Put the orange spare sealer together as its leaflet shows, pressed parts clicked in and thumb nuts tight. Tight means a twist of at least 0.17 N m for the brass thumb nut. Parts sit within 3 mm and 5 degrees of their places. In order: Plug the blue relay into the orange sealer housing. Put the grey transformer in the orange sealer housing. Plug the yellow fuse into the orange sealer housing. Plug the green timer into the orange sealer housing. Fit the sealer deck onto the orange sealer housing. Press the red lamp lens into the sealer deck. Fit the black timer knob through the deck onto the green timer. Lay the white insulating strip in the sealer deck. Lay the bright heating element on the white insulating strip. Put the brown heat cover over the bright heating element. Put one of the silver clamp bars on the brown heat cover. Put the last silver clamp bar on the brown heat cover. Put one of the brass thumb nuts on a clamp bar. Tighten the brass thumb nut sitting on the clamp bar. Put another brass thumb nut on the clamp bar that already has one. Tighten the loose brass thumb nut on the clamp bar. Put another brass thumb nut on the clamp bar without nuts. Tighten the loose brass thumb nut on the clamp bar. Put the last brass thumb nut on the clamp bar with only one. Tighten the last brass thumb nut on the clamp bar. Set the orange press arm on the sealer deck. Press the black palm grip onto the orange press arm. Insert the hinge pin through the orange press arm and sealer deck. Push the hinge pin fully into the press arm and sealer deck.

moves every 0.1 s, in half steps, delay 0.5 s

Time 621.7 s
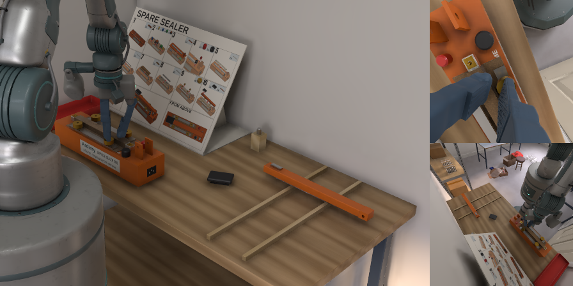C528 R442699634500600500401500511014e432550592

R493504494
R493494494499502503504
R489492494502502504500
R489492496503502507510
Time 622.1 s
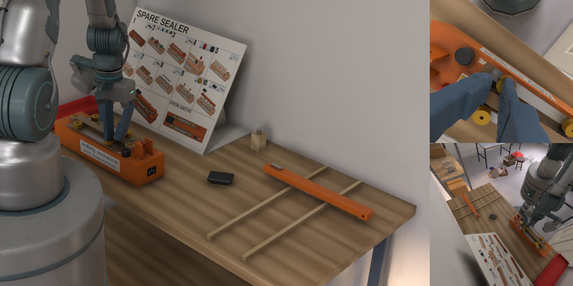C528 R442699634500600501409500542014e431549592

R485496496506500513500
R483498497508500516505
R483500497507500514500
R486502498507502512500
R490508499
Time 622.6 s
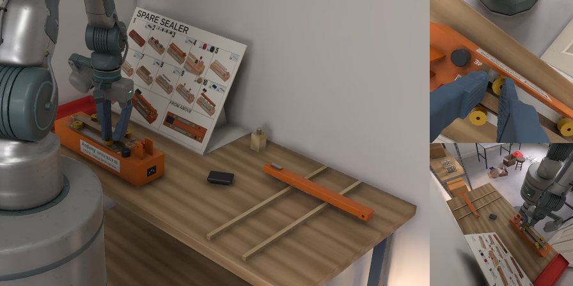C528 R440698633499600501409498542022e431549591

R496512497502500503500
R499512498
R501508497
hold
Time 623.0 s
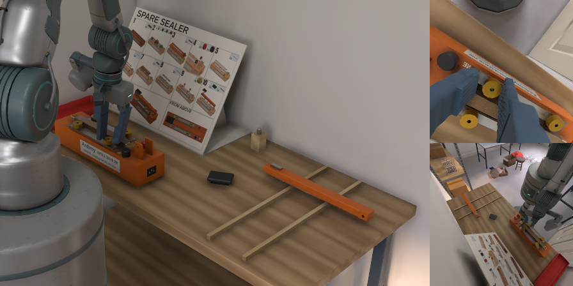C528 R437698633488599506410487542029e433549590

hold
hold
R501498497500500500495
R502498496500500500488
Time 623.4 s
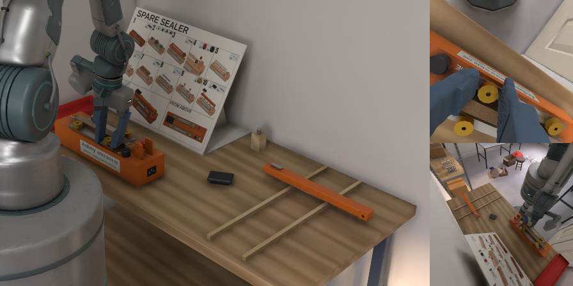C528 R436701633486599506411485542029e434550591

hold
hold
hold
hold
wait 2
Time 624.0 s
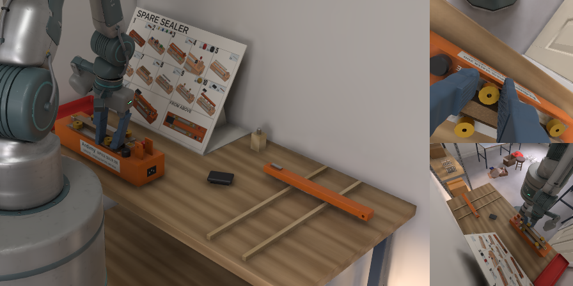C528 R437701633486599506411485542029e435550592

hold
hold
R499496498500500500490
hold
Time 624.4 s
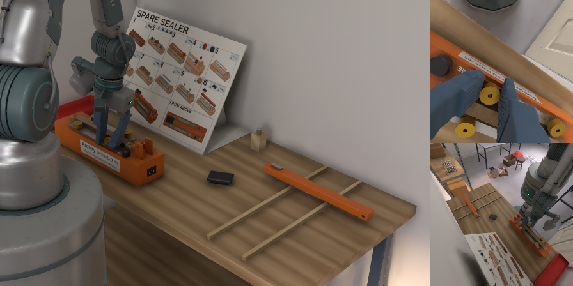C528 R437701633486599506411485543022e435550592

hold
R500496500502510499500
R498496501502520499500
R498496501500526500500
R498496501501526502500
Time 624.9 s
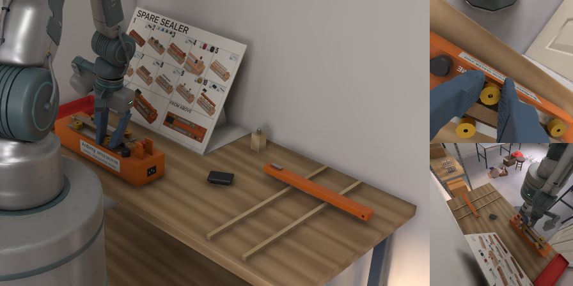C528 R437701633486599506411485543022e435550592

R498498501501528502500
R500498503500528500500
R500498503500528500500
R499498501500526500500
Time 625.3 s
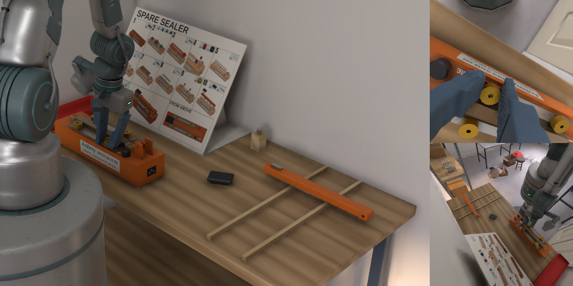C528 R437701633487599508416485552021e434550591

R500498500500518500500
hold
hold
R498498499502504501500
